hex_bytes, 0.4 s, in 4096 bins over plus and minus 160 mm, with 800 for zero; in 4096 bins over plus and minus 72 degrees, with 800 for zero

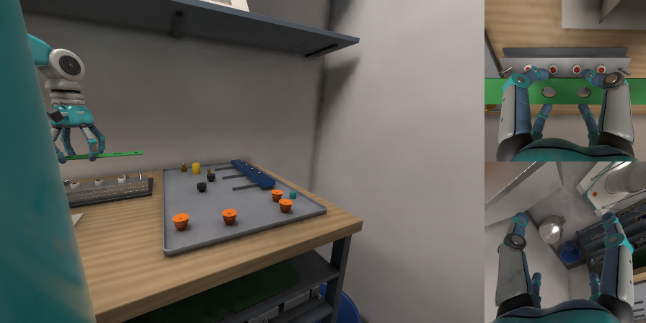R 401 73 7, 0 100 0, -64 0 77, 126, tips 0 -73 123, 72 0 123, 0 72 123, -72 0 123. L -426 110 474, 0 100 1, -37 1 -93, 68, tips 0 41 123, 41 0 123, 0 -41 123, -41 0 123. Base. Head 50 15. Camera 1119, 0 26 97, 100 0 0

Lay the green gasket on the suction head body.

80080080080080080000080080080080080080080080080080080080082B8178A4800800800932800800800800800800800800800800800800800800800800800
